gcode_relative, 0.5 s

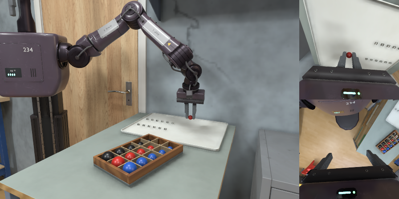R 308 17 470, 0 0 -100, 0 100 0, 110. L 203 712 79, -24 11 -97, -42 -91 0, 18. Base. Camera 1054 442 336, -97 10 -21, 10 99 1

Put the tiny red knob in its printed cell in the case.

T1 G91 G1 X0.0 Y-0.1 Z0.0
T2 G91 G1 X79.8 Y-80.3 Z0.7 A-0.2 B0.3 C-10.7 S0.2
